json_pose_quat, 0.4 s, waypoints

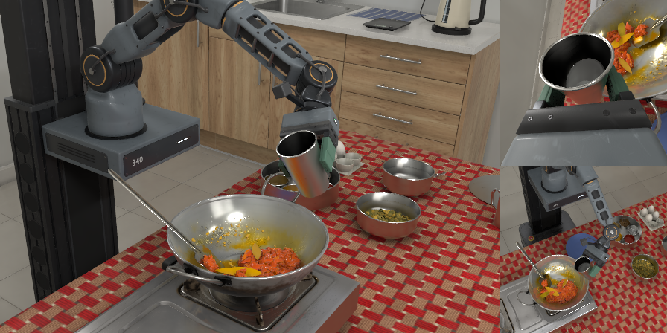R 691 -134 297, 36 -77 -52, -92 -23 -31, 66. Camera 1152 -986 736, -51 75 -42, 82 57 3
{"arm": {"position": [0.691, -0.134, 0.297], "rotation": [0.181, 0.638, -0.595, 0.454], "gripper": 0.066}}

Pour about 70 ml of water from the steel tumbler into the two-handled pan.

{"arm": {"position": [0.673, -0.163, 0.283], "rotation": [0.052, 0.621, -0.660, 0.419], "gripper": 0.056}}
